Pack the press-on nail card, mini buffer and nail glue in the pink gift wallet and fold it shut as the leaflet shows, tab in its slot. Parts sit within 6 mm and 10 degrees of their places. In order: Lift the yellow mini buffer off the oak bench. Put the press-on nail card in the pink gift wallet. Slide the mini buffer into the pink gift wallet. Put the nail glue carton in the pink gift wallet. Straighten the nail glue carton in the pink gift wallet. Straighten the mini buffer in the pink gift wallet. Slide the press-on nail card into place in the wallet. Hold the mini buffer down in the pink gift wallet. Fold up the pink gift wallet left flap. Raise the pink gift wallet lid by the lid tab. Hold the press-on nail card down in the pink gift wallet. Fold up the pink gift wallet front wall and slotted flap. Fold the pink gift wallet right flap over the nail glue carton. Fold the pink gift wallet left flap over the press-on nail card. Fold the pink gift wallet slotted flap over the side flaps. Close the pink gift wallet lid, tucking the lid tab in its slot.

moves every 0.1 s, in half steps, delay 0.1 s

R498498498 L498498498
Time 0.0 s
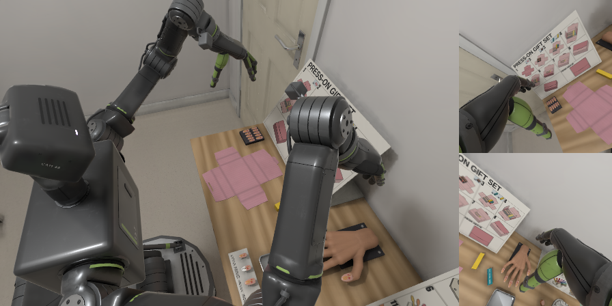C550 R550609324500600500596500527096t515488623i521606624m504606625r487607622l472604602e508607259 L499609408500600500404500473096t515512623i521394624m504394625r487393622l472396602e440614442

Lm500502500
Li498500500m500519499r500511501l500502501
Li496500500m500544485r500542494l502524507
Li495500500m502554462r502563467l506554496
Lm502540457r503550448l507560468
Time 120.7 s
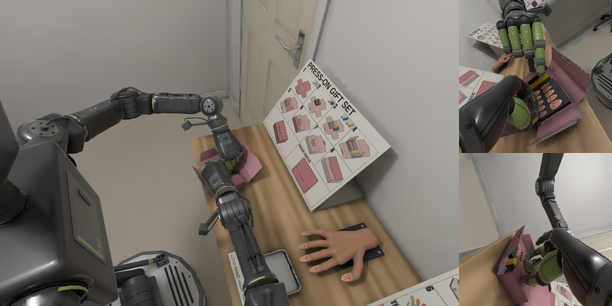C550 R486671371519571568433458562049t514503624i515591625m506544574r490540566l478539559e511623254 L492684386506599491455511589000t517459606i519449607m507455563r490457556l478458551e409643424

L499454496
Rt502496500 L498446498498498498500
L491446507495498497500
L483450521491498495500e478480515
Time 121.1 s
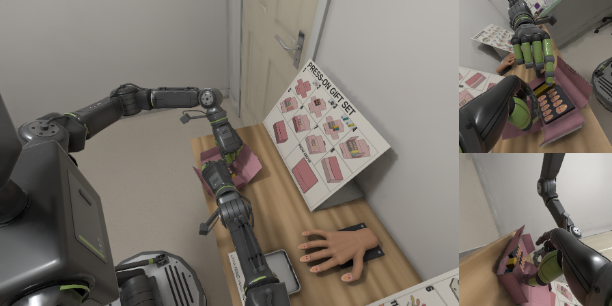C550 R487671371519571568433458562051t516502624i515591625m506544574r490540566l478539559e511623254 L492675386506599490454512588000t517459606i519449607m507455563r490457556l478458551e408640425

L476460534487498494500
L477472536489500493500
L485484522494500497500
Rt501499500
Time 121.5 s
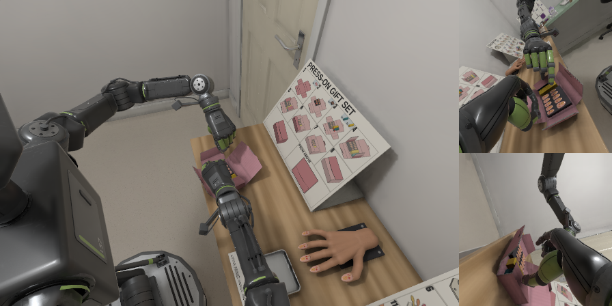C550 R487671371519571568433459562052t516500624i515591625m506544574r490540566l478539559e511623254 L488668393511598482454520586000t517459606i519449607m507455563r490457556l478458551e402637428

Rt501500500 L500496498
hold
Rt501500500
hold
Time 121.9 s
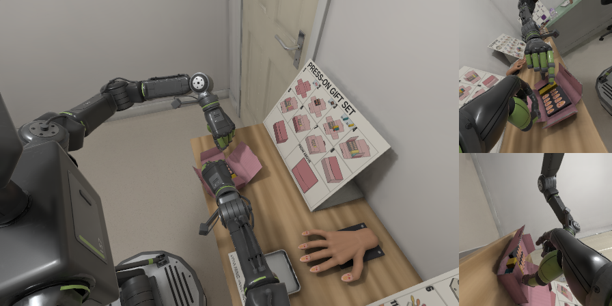C550 R487671371519571568434458562052t516501624i515591625m506544574r490540566l478539559e511623254 L488667393510598482454521586000t517459606i519449607m507455563r490457556l478458551e401637428

L494494503494500497500t504480488i504518488m500500501
Rt501500500 L490482514483500492500t502497506i500502507m500501505r500501502l500500502
L487484520478500489500t497526518i496469519m499502509r500502506l501503505
L486500516483500490500t498542516i496454516m499500506r500502509l501502507
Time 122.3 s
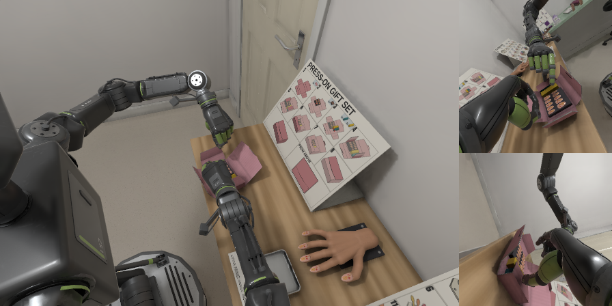C550 R487671371519571568434458562051t515501624i515591625m506544574r490540566l478539559e511624254 L486665395515595472455532583000t517463616i518443619m507456568r490458559l478459553e397638428

L491518507489500493500t499539509i497460507m500500506
Rt500500501 L498526498t499523501m500500504r500501504l500500504
L505524491i500495499
L508516483500500500500
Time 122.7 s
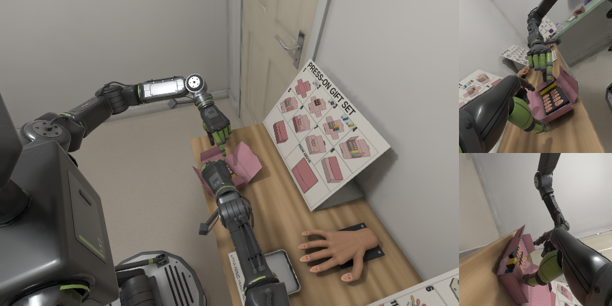C550 R487671371519571568434458562051t515502625i515591625m506544574r490540566l478539559e511623254 L485669396518593467456538582057t515502625i515404626m506457574r490460566l479461559e395641428

L505508481t500501500
Rt501499499
hold
hold
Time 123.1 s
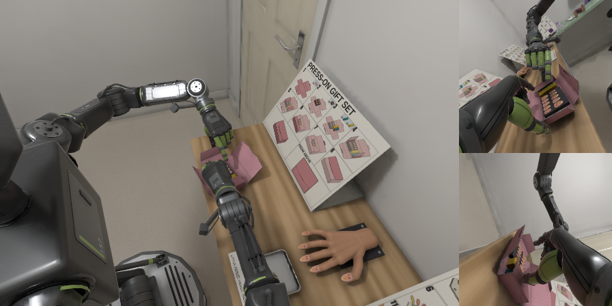C550 R487671371519571568434458562050t515502625i515591625m506544574r490540566l478539559e511624254 L486671394518593467456538582059t515504625i515403626m506457574r490460566l479461560e396642427

hold
L505490489
L507486479
Rt501499500 L509486475
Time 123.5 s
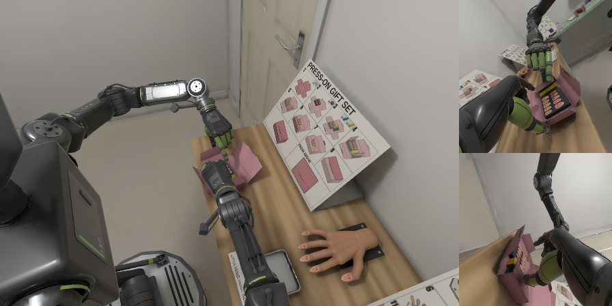C550 R487671371519571568434458562051t515502624i515591625m506544574r490540566l478539559e511623254 L487670392518593467456538582059t515504625i515403626m506457574r490460566l479461560e397642427

L511490474
L511492474
L509494475
L511498476e512496498
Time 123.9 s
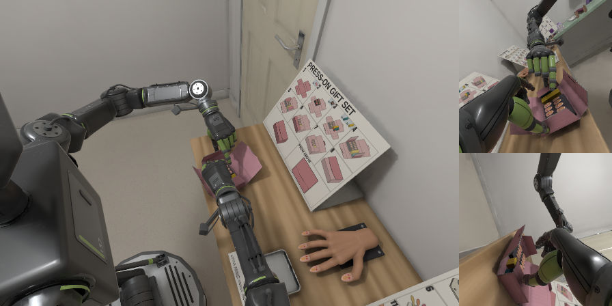C550 R487671371519571568433458562051t515502624i515591625m506544574r490540566l478539559e511623254 L489668387518593467456538582059t515504625i515403626m506457574r490460566l479461560e399642427

L513502476
L511506476
L509510477
Rt502499500 L508514483509500505500
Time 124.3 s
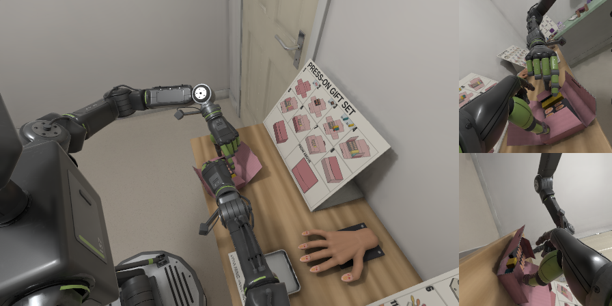C550 R487671371519571568433458562051t515502624i515591625m506544574r490540566l478539559e511623254 L492669383518593467456538582059t515504625i515403626m506457574r490460566l479461560e402642426

L506516485520500511500t501499499
L506518487528500514500
L506518487532500516500
L506516487532500516500
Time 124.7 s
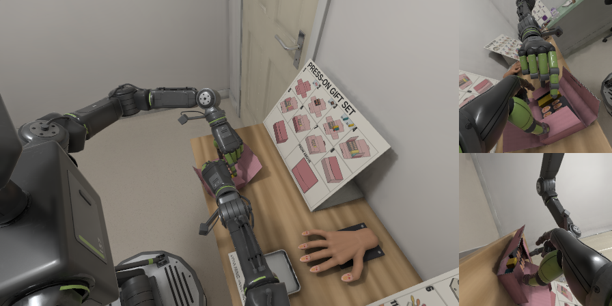C550 R487671371519571568433458562051t515502624i515591625m506544574r490540566l478539559e511623254 L494673380509598483454520586058t515502624i515403626m506457574r490460566l479461560e407640425

L504514487530500514500
R498492498 L501508492517500508500
R496484499 L499502496t499500501
R483476496 L498500500500500500500
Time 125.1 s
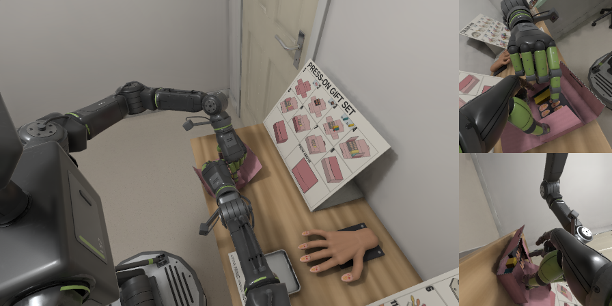C550 R487670370519571568434458562051t516501624i515591625m506544574r490540566l478539559e511623254 L494676379500600500453500588059t516503624i515403626m506457574r490460566l479461560e414637424

R473474492t499500500e493548477
R472476488e491546481 Lt499500500
R474476487e492530489 Li500501500
R481482493e495516497
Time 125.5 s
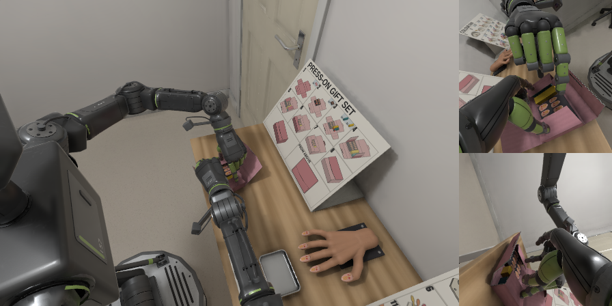C550 R482665369519571568434458562051t516501624i515591625m506544574r490540566l478539559e510631250 L494676379500600500453500588059t515503624i515402625m506457574r490460566l479461560e415637424

hold
Li500501500
hold
Li500502500
hold
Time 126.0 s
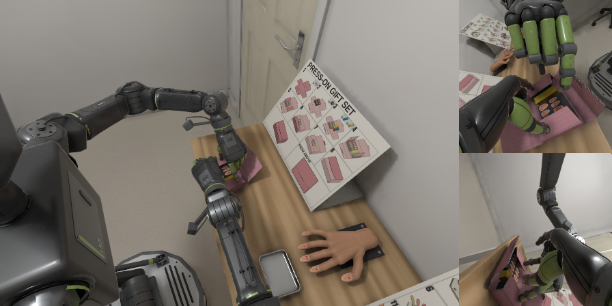C550 R480664368519571568434458562051t515501624i515591625m506544574r490540566l478539559e509633249 L494676379500600500453500588059t515504624i515403625m506457574r490460566l479461560e415637424

hold
hold
R496496499
R495496497
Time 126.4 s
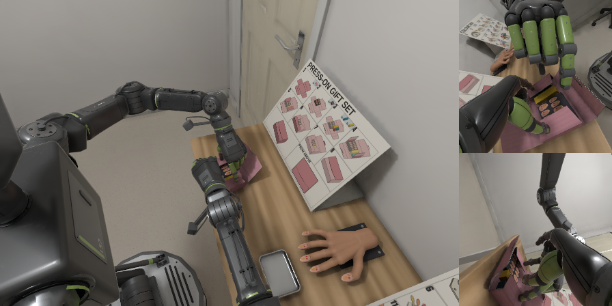C550 R480664368519571568434458562051t515501624i515591625m506544574r490540566l478539559e510633249 L494676379500600500453500588059t515504624i515403625m506457574r490460566l479461560e415637424

hold
hold
Lt499499500
hold
R490500497498506500500t500506497i500492491 Li500501501
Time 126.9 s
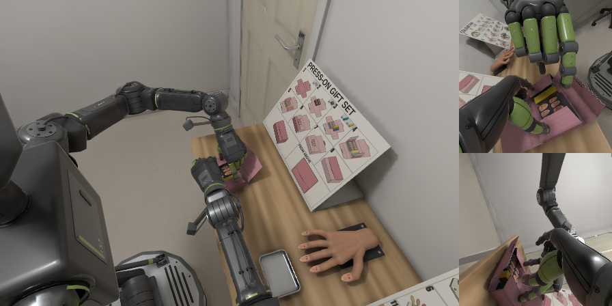C550 R480664368519571568434458562051t515501624i515591625m506544574r490540566l478539559e509633249 L494676379500600500453500588059t515504624i515403625m506457574r490460566l479461560e415637424

R479504497496520501500t501511490i501487483
R477506495494532501500t501513483i501490484
R477502495494536501500t501510491i500499500
R475500495496536499500t499512497i501491498m500500498r500500498l501500498
